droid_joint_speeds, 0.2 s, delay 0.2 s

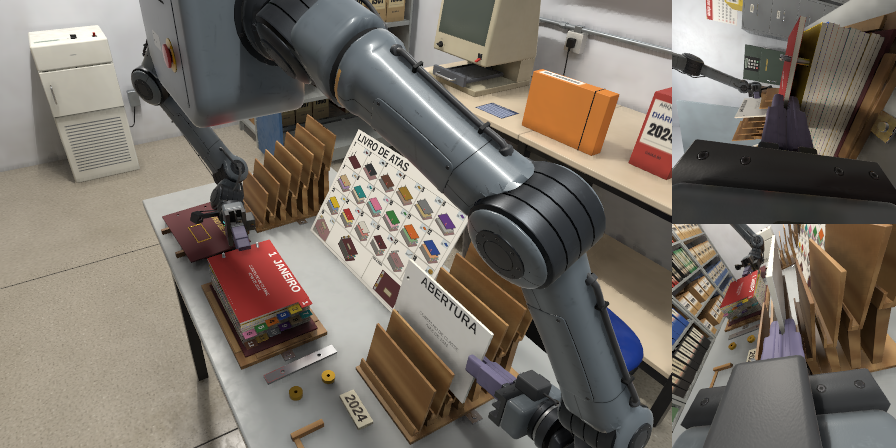R joints 35 70 -107 58 -18 96 14, 211 -457 154, -3 99 -14, 98 0 -21, 4. L joints -22 43 -45 85 -56 39 59, 19 91 91, -14 -99 -5, 0 5 -100, 4. Torso joints 594. Base. Camera -231 -797 773, 40 72 -57, 88 -48 0

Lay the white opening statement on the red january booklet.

[0.73, 0.37, -0.46, 0.51, 0.18, 0.39, 0.49, 1.00, -0.03, 0.02, 0.02, 0.03, 0.02, -0.02, 0.01, 0.79, 0.000, 0.000, 0.000, 0.00]
